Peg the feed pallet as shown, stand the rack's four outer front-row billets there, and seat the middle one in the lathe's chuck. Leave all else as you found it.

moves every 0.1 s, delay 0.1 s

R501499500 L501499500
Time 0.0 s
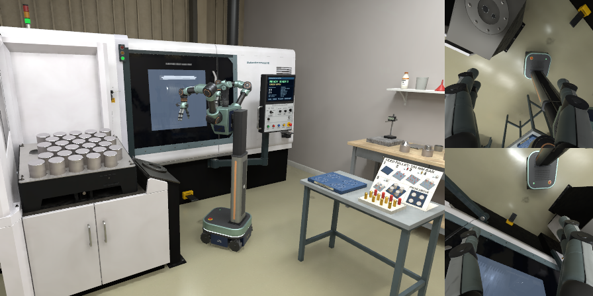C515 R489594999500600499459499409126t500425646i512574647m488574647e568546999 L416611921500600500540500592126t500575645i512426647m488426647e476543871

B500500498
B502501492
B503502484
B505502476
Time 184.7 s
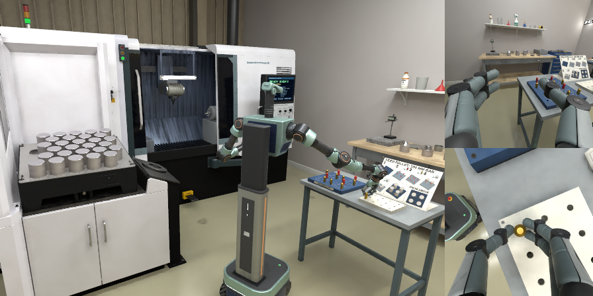C515 R772720760492590543598500519015t500483646i512514647m488516647e700645723 L623655897597500526526501403066t500542645i512459647m488459647e506671831

Ri500493500m500501500
Rt500504499i500498499m500497499
Rt500508497i500496497m500494498
Rt500507498i500498498m500495499
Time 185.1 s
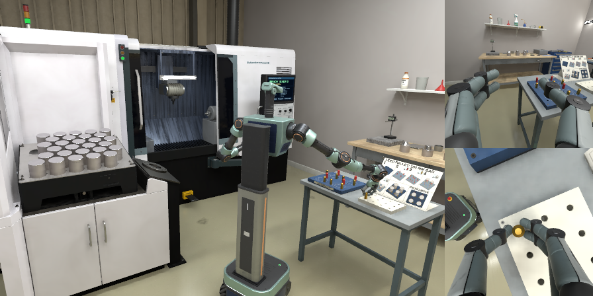C515 R772720760492590543598500519013t500482646i512510648m488515647e700645723 L623655897597500526526501403066t500542645i512459647m488459647e506671831

Rt500506498i500497498
Rt500506498m500495498
R499496500i500496498
R498488500
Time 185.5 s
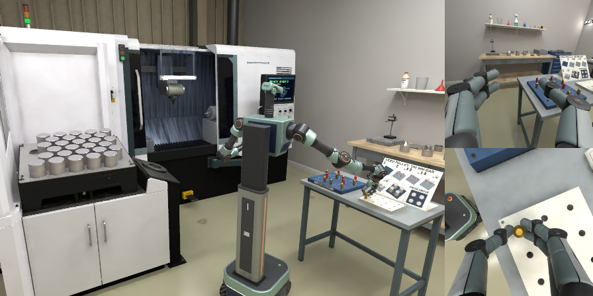C515 R772720760492590543598500519011t500484645i512510647m488514647e700645723 L623655897597500526526501403066t500542645i512459647m488459647e506671831

R498477500
R498464499
R496454502m500494498
R489452515t500507497
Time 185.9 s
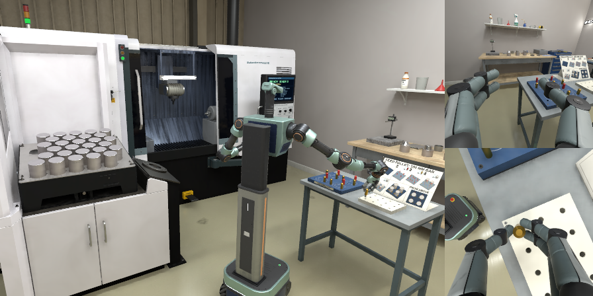C515 R772710760492590543598500519011t500484645i512510646m488514647e699645717 L623655897597500526526501403066t500542645i512459647m488459647e506671831

R479459531t500508497i500495498m500493498
R470475547500500500500
R464490556499500500500m500492497
R462498559
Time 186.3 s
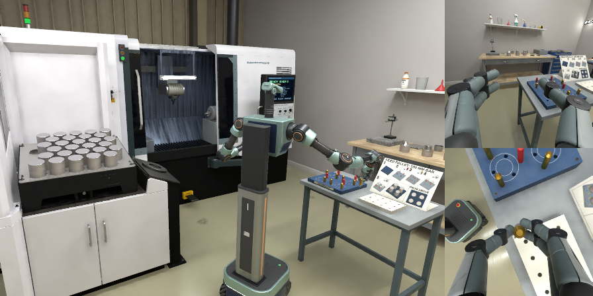C515 R763697774492590543598500519011t500484645i512510646m488514647e698644710 L623655897597500526526501403066t500542645i512459647m488459647e506671831

R463498559
R462498559500499500500
R460499559499499500500
R460498559
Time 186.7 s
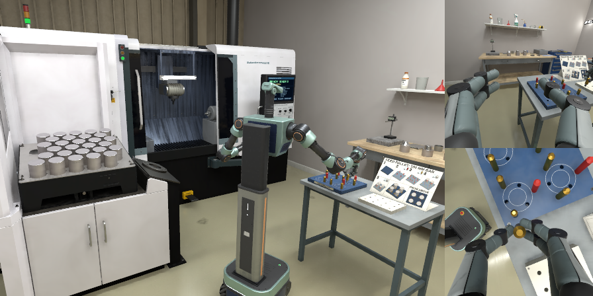C515 R748697799492591541598500519010t500484645i512510646m488514647e693655721 L623655897597500526526501403066t500542645i512459647m488459647e506671831

R459498560499500500500
R462497559499500499500
R462496561
R461497563499500500500
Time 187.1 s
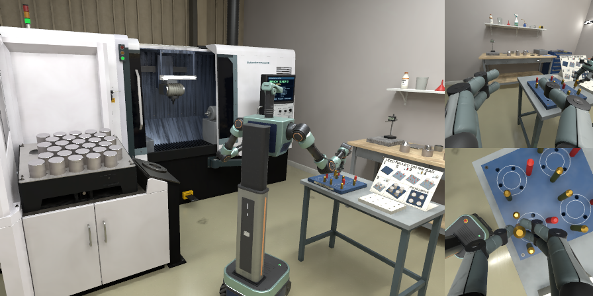C515 R732697823493591540598500519010t500484645i512510646m488514647e684664742 L623655897597500526526501403066t500542645i512459647m488459647e506671831

R461498562
R461499561499500499500
R463500559499500499500
R467505552
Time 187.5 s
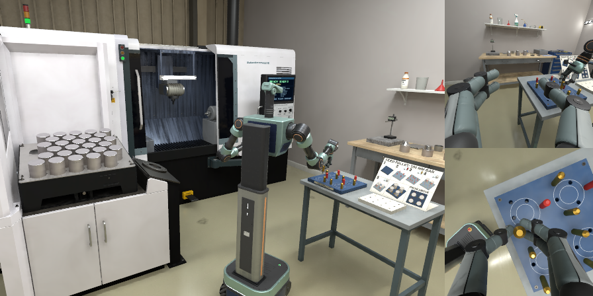C515 R716697849493592538598500519010t500484645i512510646m488514647e672664766 L623656897597500526526501403066t500542645i512459647m488459647e506671831

R474513541
R484525525
R495532508
R501529499
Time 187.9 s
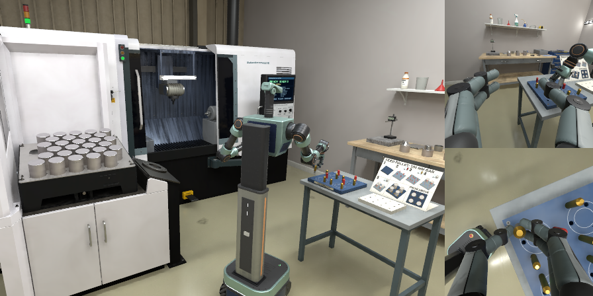C515 R707705864493592537598500519010t500484645i512509646m488514647e664660779 L623656897597500526526501403066t500542645i512459647m488459647e506671831

R501519498
R501508499
hold
hold
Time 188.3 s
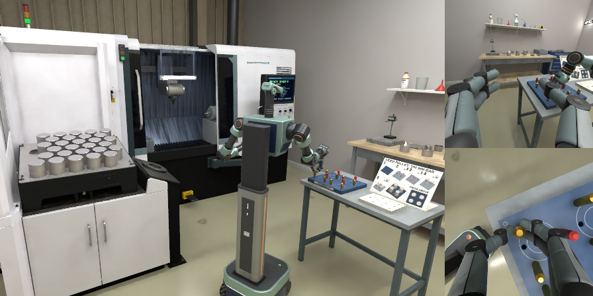C515 R708712864493592538598500519010t500484645i512509646m488514647e664661779 L623655897597500526526501403066t500542645i512459647m488459647e506671831

hold
R500499498
hold
R500499498
R500499497i500497499m500492497
hold
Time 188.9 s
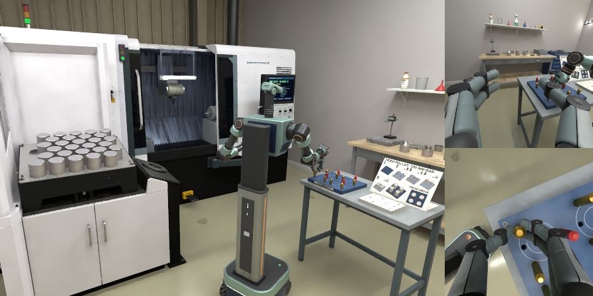C515 R708712864493592538598500519010t500484645i512509646m488514647e664661779 L623656897597500526526501403066t500542645i512459647m488459647e506671831

R500499498
hold
hold
R500499499499500499500
R499500499498500498500
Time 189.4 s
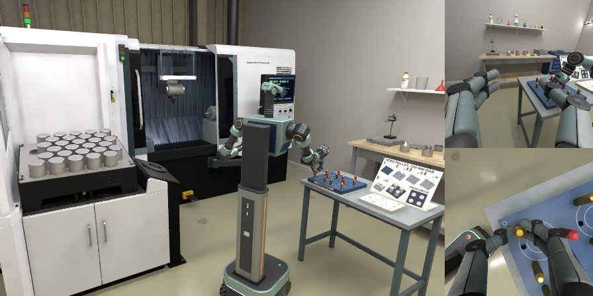C515 R708712864493592538598500519010t500484645i512510646m488514647e664661778 L623655897597500526526501403066t500542645i512459647m488459647e506671831

R498500500497500497500
R498500501496500496500
R499501501496500496500
R499502500
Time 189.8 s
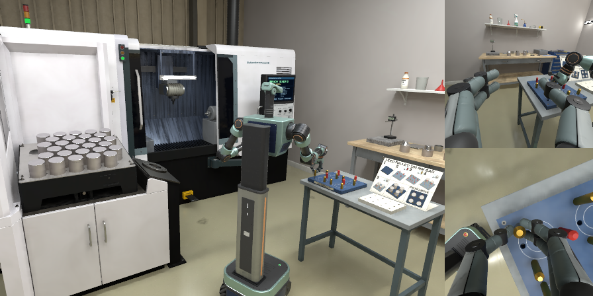C515 R708713864497594533598496519010t500484645i512510646m488514647e663660780 L623655897597500526526501403066t500542645i512459647m488459647e506671831

R499503499499500499500
R500503499
R500504499
R500504499
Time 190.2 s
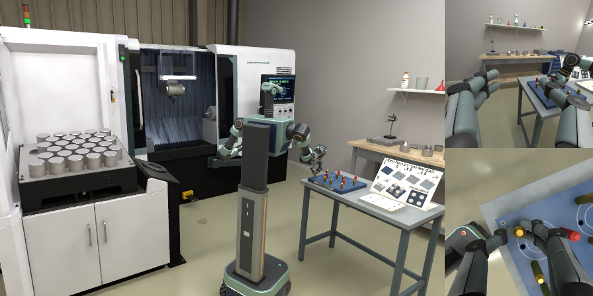C515 R708715865499595532598495520010t500484645i512510646m488514647e662660781 L623655897597500526526501403066t500542645i512459647m488459647e506671831

R500504498
R500504498
R500504498
R500504498
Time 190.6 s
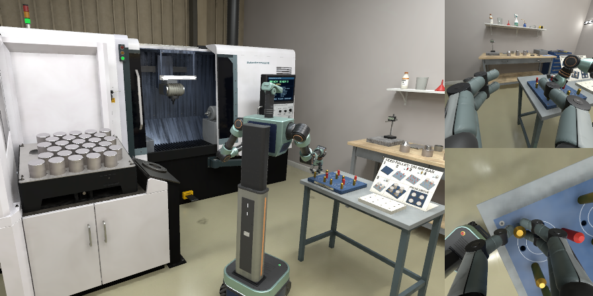C515 R708717865499595532598495519010t500484645i512510646m488514647e662659781 L623656897597500526526501403066t500542645i512459647m488459647e506671831

R500504499
R500504499
R500503499
hold
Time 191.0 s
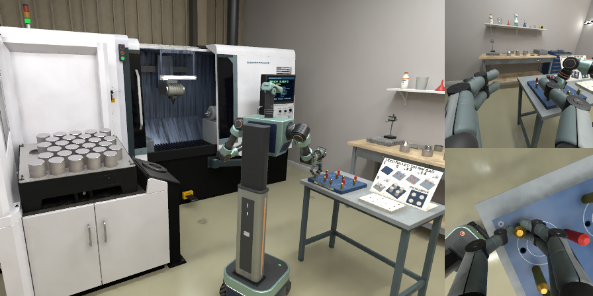C515 R708719865498595532598495520010t500484645i512510646m488514647e662659781 L623656897597500526526501403066t500542645i512459647m488459647e506671831

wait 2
Rt500506498i500498499m500493497
Rt500502499i500499500m500497499
Rt500499500i500501500m500501500
Rt500498500i500502500m500502500
Rt500497500i500504500m500504500
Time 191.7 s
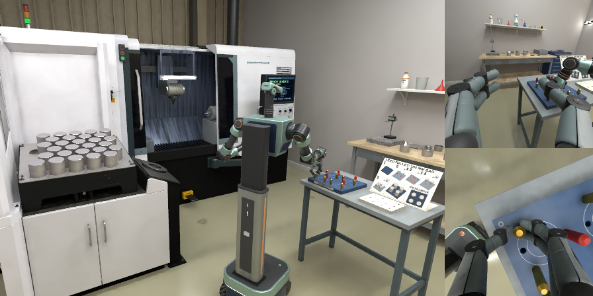C515 R708719865499595532598495520012t500483645i512510647m488514647e662659781 L623656897597500526526501403066t500542645i512459647m488459647e506671831

Rt500496500i500505500m500504500
Rt500489500i500516500m500511500
Rt500491500
Ri500511500
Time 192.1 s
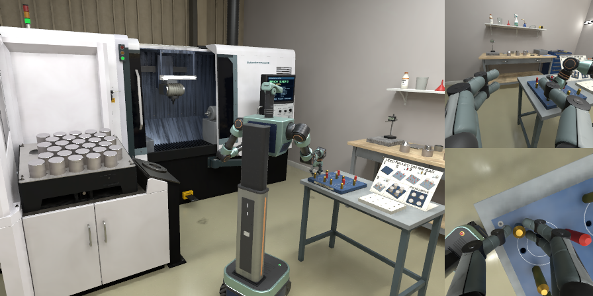C515 R708720865499595532598495519023t500478645i512516647m488520647e662659781 L623655897597500526526501403066t500542645i512459647m488459647e506671831

hold
hold
hold
R500498499
R500488499
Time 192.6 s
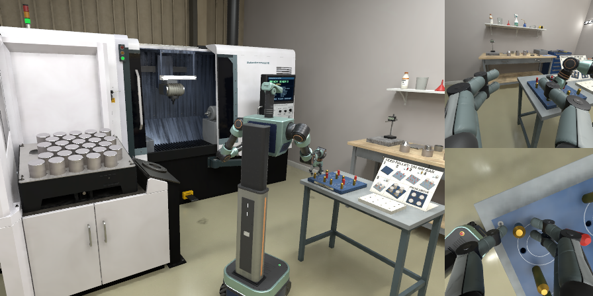C515 R708720865499595532598495519038t500472645i512527647m488527647e662659781 L623655897597500526526501403066t500542645i512459647m488459647e506671831

R500476500
R500464499502500500500
R501458497505500500500
R504455494513501502500
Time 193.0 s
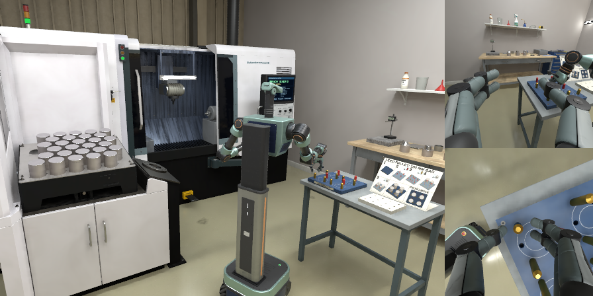C515 R708709865499594534598494519038t500472645i512527647m488527647e662660781 L623656897597500526526501403066t500542645i512459647m488459647e506671831

R506453492522501503500
R507457486527501504500
R507462482530501504500
R504467478530501503500
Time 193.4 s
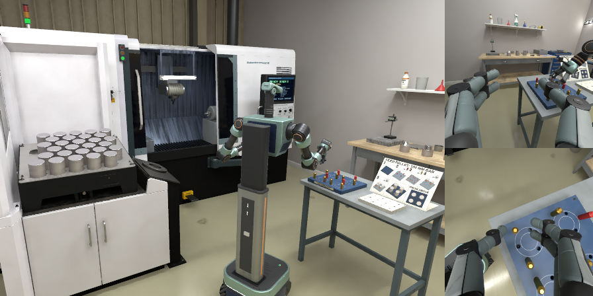C515 R710691862496580560598492516038t500472645i512527647m488527647e663666770 L623656897597500526526501403066t500542645i512459647m488459647e506671831

R501469476530502503500
R498470473530503504500
R496471470531504504500
R496470467530505504500
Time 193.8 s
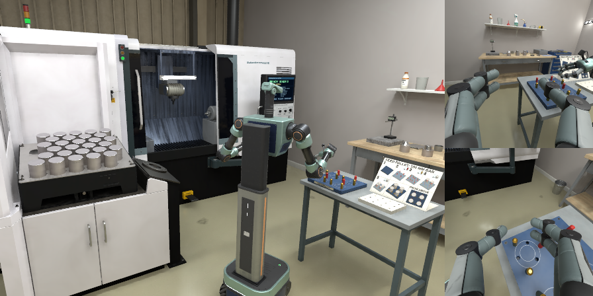C515 R710678853496549587599491509038t500472645i512527647m488527647e666674746 L623655897597500526526501403066t500542645i512459647m488459647e506671831

R497468465529506505500
R497468467526507506500
R497471472522507505500
R497476480516506504500
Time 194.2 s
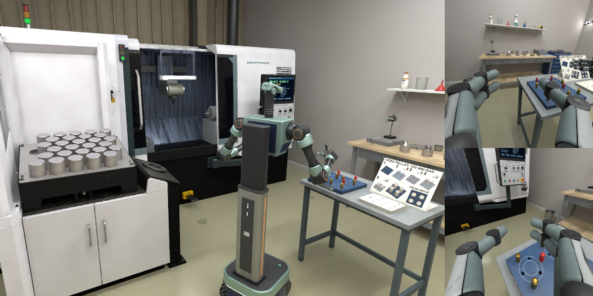C515 R709665840502513599600497498038t500472645i512527647m488527647e666674719 L623655897597500526526501403066t500542645i512459647m488459647e506671831

R498482487511504503500
R499489493507502502500
hold
hold
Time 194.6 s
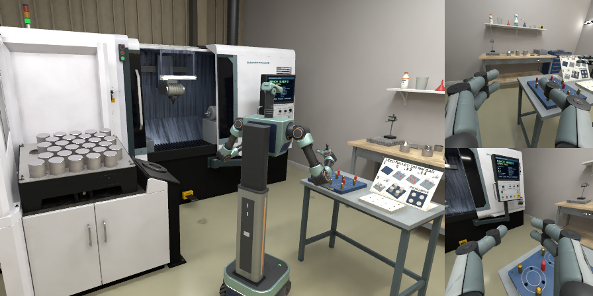C515 R708658836506500600600501494038t500472645i512527647m488527647e665672709 L623655897597500526526501403066t500542645i512459647m488459647e506671831

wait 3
R499499499
R498499499
hold
hold
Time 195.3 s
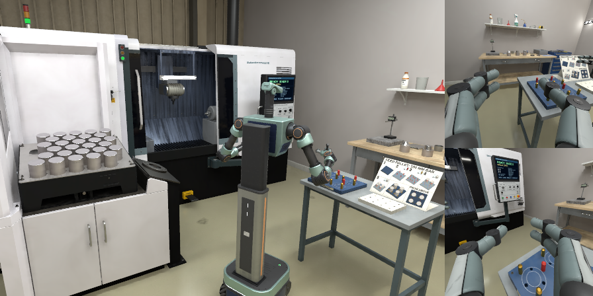C515 R708658836507499600600501493038t500472645i512527647m488527647e665672709 L623655897597500526526501403066t500542645i512459647m488459647e506671831

hold
B498500501
B491502505
B479503511
B466505516
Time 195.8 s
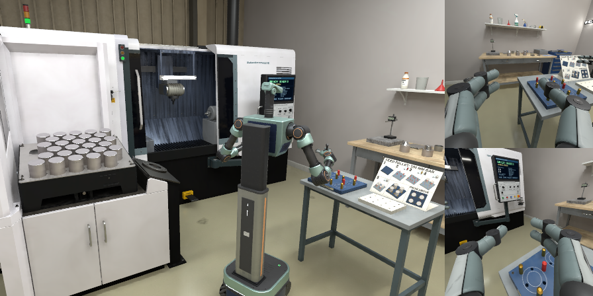C515 R707659836506500600600501494038t500472645i512527647m488527647e664672709 L622656897596500527527501404066t500542645i512459647m488459647e505671830

B455507522
R496496496 B446508527
B439508530
B433509533
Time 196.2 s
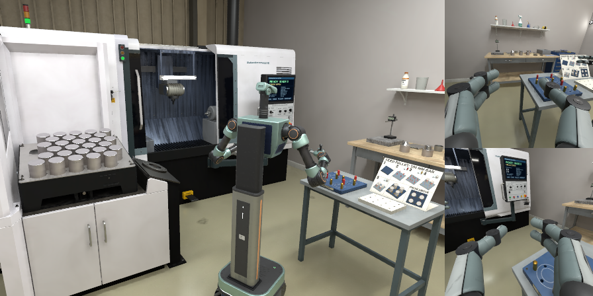C515 R689658831500499600600501500038t500472645i512527647m488527647e655672702 L601655887595500532532501405066t500542645i512459647m488459647e488671815

B432510534
B432509535
B433509534
B438508531
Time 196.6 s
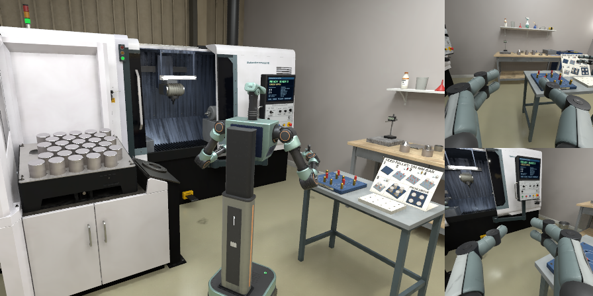C515 R661658822491499600600501509038t500472645i512527647m488527647e639672691 L568656869591500541541501409066t500542645i512459647m488459647e463671786

B443508529
B452507525
B461506520
B473504513
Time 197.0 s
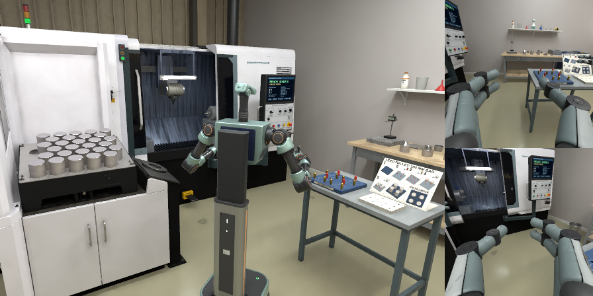C515 R639658812482499598598501518038t500472645i512527647m488527647e627673680 L541655851587500548548501413066t500542645i512459647m488459647e445671760

B485502507
B494502504
B496506507
B492513513
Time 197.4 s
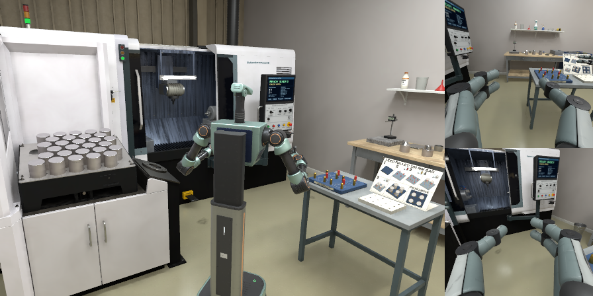C515 R631658808480499598598501520038t500472645i512527647m488527647e624673676 L533655845586500551551501414066t500542645i512459647m488459647e439671751

B485521520
B479528527
B474535534
B470540540
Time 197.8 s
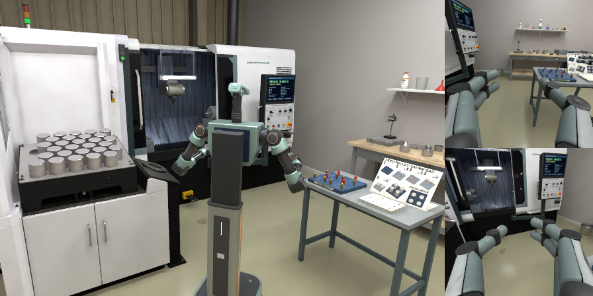C515 R618659813474499597597501526038t500472645i512527647m488527647e616672679 L518656844583500555555501417066t500542645i512459647m488459647e426671744

B466544544
B463548549
B460552553
B457556557
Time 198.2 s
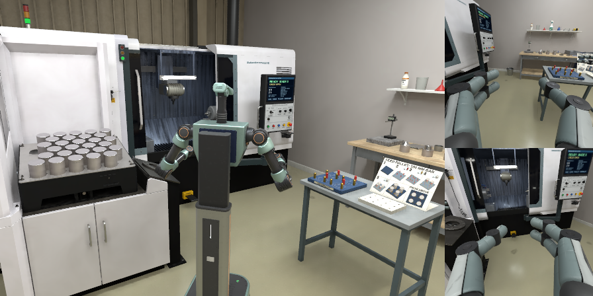C515 R581659817463499593593501537038t500472645i512527647m488527647e596672684 L478656836576500565565501424066t500542645i512459647m488459647e400671726

B455557558
B454559560
B453560562
B454558561
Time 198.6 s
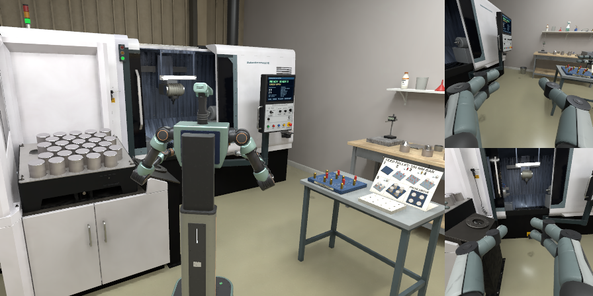C515 R531658816448499585585501552038t500472645i512527647m488527647e569672688 L426656817564500577577501436066t500542645i512459647m488459647e369671696

B454558560
B456556558
B459553554
B461550551
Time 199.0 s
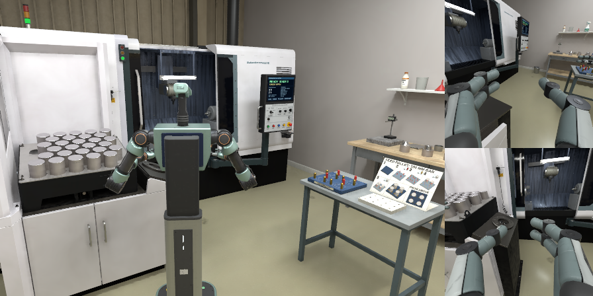C515 R482658807434499576576501566038t500472645i512527647m488527647e541672687 L379655790550500586586501450066t500542645i512459647m488459647e343671662

B467544544
B471539540
B475533534
B479527528
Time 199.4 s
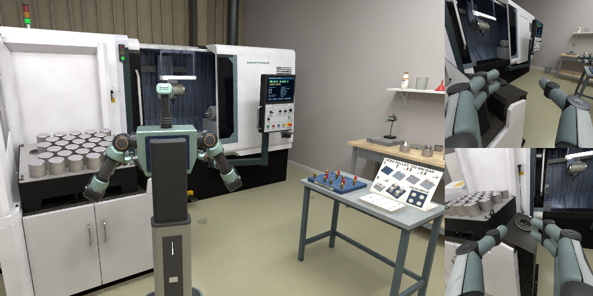C515 R445658793425499566566501575038t500472645i512527647m488527647e519673683 L345655763538500592592501462066t500542645i512459647m488459647e326671631

B484521521
B491514514
B496507507
B500506503
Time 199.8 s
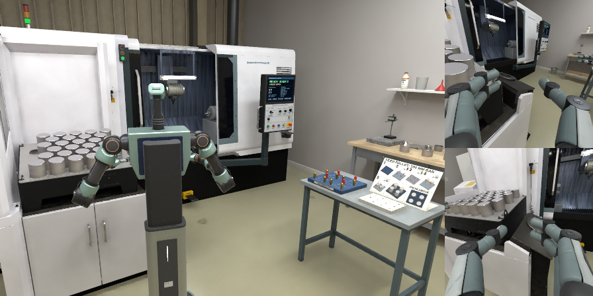C515 R428658785421499561561501579038t500472645i512527647m488527647e509673680 L330655748532500595595501468066t500542645i512459647m488459647e320671616

R503501502500500500500 B503512505
B507523510
B510534515
B512545519
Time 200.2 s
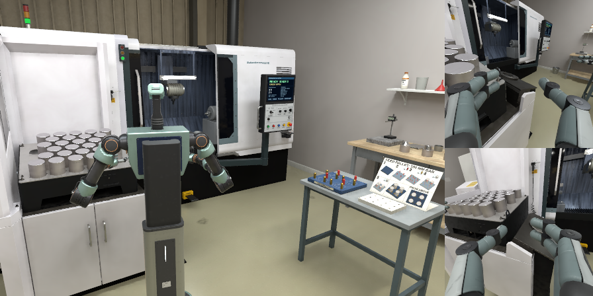C515 R423659786420499560560501580038t500472645i512527647m488527647e503673681 L325655748530500595595501470066t500542645i512459647m488459647e315671614

B513554523
B515559525
B516564528
B517567529
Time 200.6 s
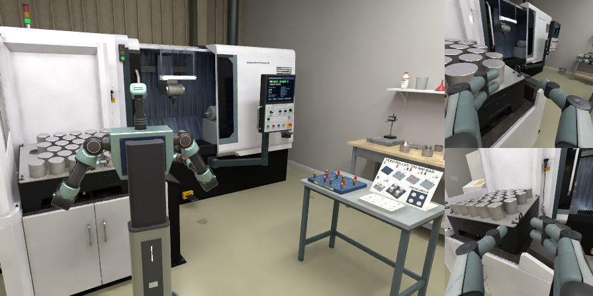C515 R390658783416499555555500584038t500472645i512527647m488527647e479673684 L295656739524500597597501476066t500542645i512459647m488459647e295671605

B517569530
B517570530
B516567530
B516564528
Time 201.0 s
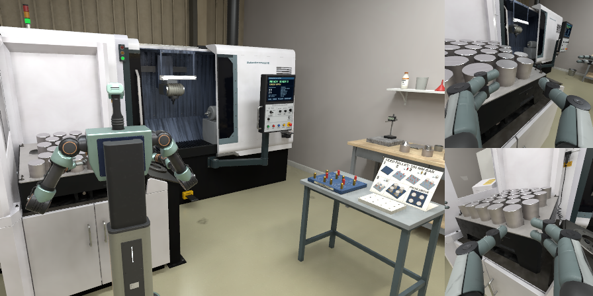C515 R349658778412499547547501588038t500472645i512527647m488527647e446672686 L258655726516500599599501484066t500542645i512459647m488459647e269671593

B514556525
B513550522
B510540518
B508531513
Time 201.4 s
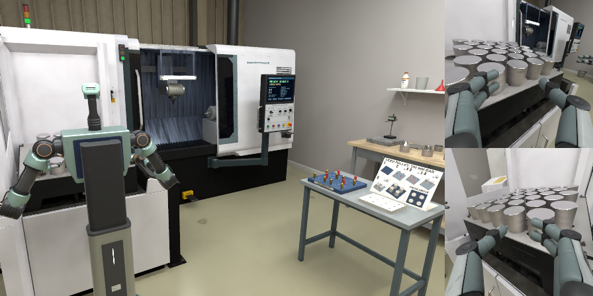C515 R313658770409500541541500591038t500472645i512527647m488527647e417672686 L226656712509500600600501491066t500542645i512459647m488459647e248671580

B505520509
hold
hold
hold
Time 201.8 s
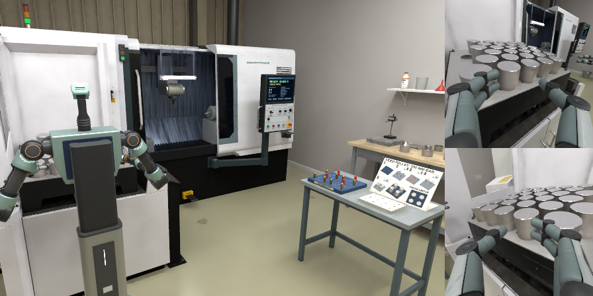C515 R299658766408500538538500592038t500472645i512527647m488527647e406672685 L214656705506500600600501494066t500542645i512459647m488459647e240671574

hold
hold
hold
hold
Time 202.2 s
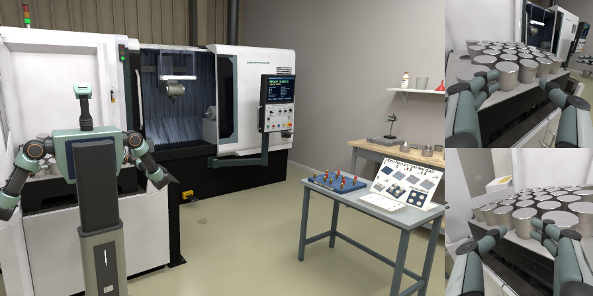C515 R301658767408499538538501592038t500472645i512527647m488527647e406672685 L216655706506500600600501494066t500542645i512459647m488459647e240671574

hold
hold
R503504509501502501500t500497500i500503500m500504500 L493505504501499501500t500503500i500496500m500496500
R503510519503504502500t500488500i500512500m500512500 L481512509503497501500t500511500i500488500m500488500
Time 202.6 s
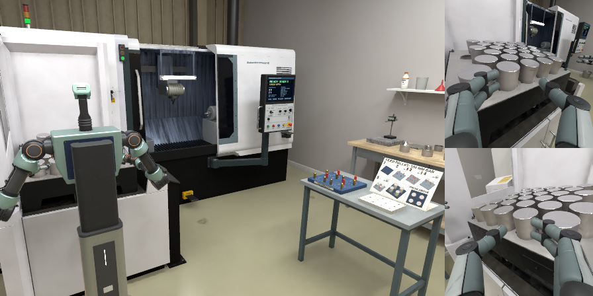C515 R300658767408499538538501592038t500472645i512527647m488527647e406672685 L215655706506500600600501494066t500542645i512459647m488459647e240671574

R503518531504506503500t500480500i500520500m500520500 L468519517505496502500t500519500i500480500m500480500
R502522539505507504500t500475500i500525500m500525500 L460523522505495502500t500518500i500482500m500483500
R503526543506508505500t500476500i500525500m500525500 L457526524506494503500t500511500
R503527543507508505500t500483500 L458526523506493503500
